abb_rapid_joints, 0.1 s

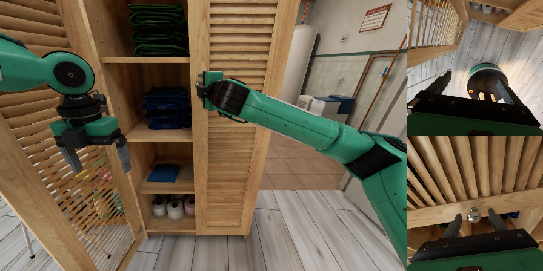R joints 98 26 -71 103 -156 62 -22, 707 6 1023, 94 35 0, 0 0 -100, 64. L joints -14 141 35 117 140 -78 44, 436 246 875, 0 0 -100, 0 -100 0, 110. Torso joints 278. Head 0 26. Camera 146 1 1100, 90 0 -44, 0 -100 0
T_ROB_R: MoveAbsJ [98.3,25.7,-71.4,103.1,-156.3,62.3,-22.3], vmax, fine, tool0;
T_ROB_R: g_MoveTo 63.8;
T_ROB_L: MoveAbsJ [-13.6,141.3,35.1,116.7,139.8,-78.3,44.1], vmax, fine, tool0;
T_ROB_L: g_MoveTo 110.0;
Set_torso [277.8];
Set_head [-0.1,25.8];

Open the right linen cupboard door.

T_ROB_R: MoveAbsJ [98.0,24.7,-71.7,101.0,-157.2,61.0,-22.5], vmax, fine, tool0;
T_ROB_R: g_MoveTo 60.8;
Set_head [0.1,25.8];
